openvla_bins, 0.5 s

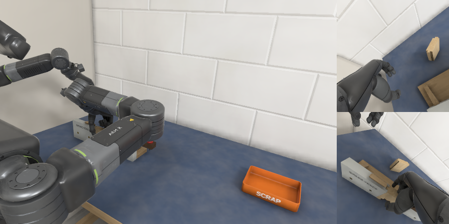R -286 79 941, -7 93 35, 50 -27 82, 30, tips 15 16 124, 15 78 125, 7 44 74, -10 40 66, -21 39 59. L -395 -64 1080, -7 93 35, -50 27 -82, 47, tips 15 -16 124, 24 -78 125, 6 -78 125, -10 -40 66, -21 -39 60. Base. Camera 498, 7 -93 -35

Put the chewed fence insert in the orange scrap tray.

128 128 128 128 128 128 79 128 128 128 128 128 128 128 128 128 128 128 128 128 128 128 128 128 128 128 128 128 125 128 128 128 128 128 128 128 128 128 128 128 128 128 128 128 128 128 128
